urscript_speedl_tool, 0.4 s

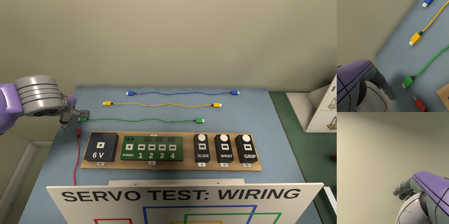R 416 -69 367, -52 48 71, 15 -76 63, 96, tips 15 -12 123, 21 106 124, 4 106 125, -13 107 122. L -335 452 235, -37 89 -28, 16 -23 -96, 17, tips 15 -25 124, 15 -69 126, 6 -43 75, -10 -40 66. Base. Head 0 59. Camera 1340, 0 86 52, 100 0 0

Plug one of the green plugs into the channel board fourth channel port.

speedl(in_tool([0.000, 0.000, 0.000, 0.00, 0.00, 0.00]), a=5) # right
rq_move(0) # right
set_thumb([0.000, 0.000, 0.000]) # right
set_index([0.000, 0.000, 0.000]) # right
set_middle([0.000, 0.000, 0.000]) # right
set_ring([0.000, 0.000, 0.000]) # right
speedl(in_tool([0.047, -0.093, -0.080, 0.61, -0.57, 0.16]), a=5) # left
rq_move(211) # left
set_thumb([0.000, 0.000, 0.000]) # left
set_index([0.000, 0.000, 0.000]) # left
set_middle([0.000, 0.000, 0.000]) # left
set_ring([0.000, 0.000, 0.000]) # left
set_base([0.000, 0.000, 0.000])
set_head([0.00, 0.00])
